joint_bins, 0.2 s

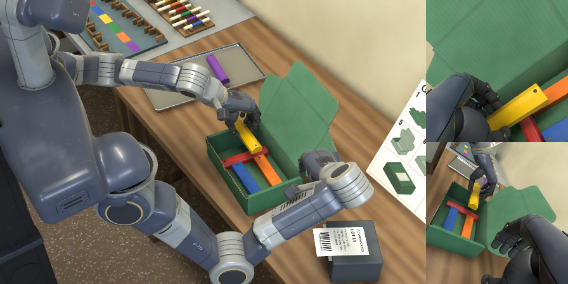R joints 29 42 -1 86 62 -116 -62, 492 -248 183, 10 24 -97, 36 90 26, 39, tips 15 20 124, 21 74 125, 4 74 126, -13 75 122, -27 77 110. L joints 28 55 -79 101 23 -81 54, 517 43 104, 5 0 -100, -99 15 -5, 25, tips 15 -28 124, 21 -68 125, 4 -68 125, -13 -69 122, -27 -66 109. Torso joints 594. Base. Camera -173 -942 1259, 37 61 -70, 84 -55 -3

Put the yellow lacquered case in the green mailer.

128 128 128 128 128 128 128 105 128 128 128 128 128 128 128 128 128 128 128 128 128 128 128 107 130 130 116 123 127 139 27 128 128 128 128 128 128 128 128 128 128 128 128 128 128 128 128 128 128 128
